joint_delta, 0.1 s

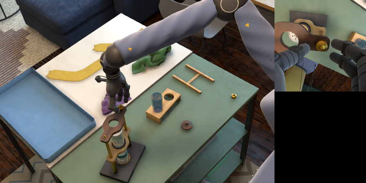R joints 131 -6 -128 85 -50 45 -122, 761 194 353, 0 1 -100, 57 -82 0, 42, tips 0 -33 177, 15 31 178, -15 31 178. Torso joints 677. Camera -234 614 1576, 60 -31 -73, -56 -82 -11

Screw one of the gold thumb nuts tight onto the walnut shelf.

R496499500501502495501499t500500500i500500500m500500500
